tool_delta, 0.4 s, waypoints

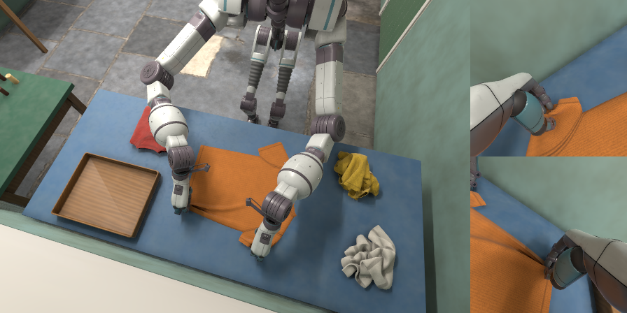R -230 1033 227, -1 100 -2, -27 -3 -96, 0, tips 23 53 148, 29 72 152, 6 74 152. L 75 1031 54, 0 100 -2, 27 2 96, 20, tips 21 -37 153, 30 -78 155, 6 -76 155. Base. Camera 1053, -2 92 40, 100 2 0

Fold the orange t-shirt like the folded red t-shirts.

R500496501501500500500t500510497i500489497m500494499 L500505504500500500487t500493500i500508500m500507500 B499500500
